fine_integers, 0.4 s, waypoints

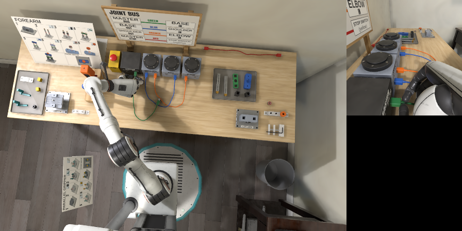R 678 169 834, 53 -15 -83, -27 -96 0, 0, tips 23 52 155, 26 79 156, 9 62 91, -14 58 81, -30 58 74. Base. Camera 273 -74 2205, 14 1 -99, 5 -100 0
67843,16928,83387,29092,-4096,8765,0,2334,5247,15479,2602,7890,15601,910,6189,9122,-1375,5815,8106,-3043,5823,7360,0,0,0

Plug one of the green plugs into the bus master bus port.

68141,16837,83433,29082,-4064,8797,0,2540,6522,14795,2820,6679,14999,910,6446,8881,-1428,6138,7889,-3028,5898,7207,18,-2,-1
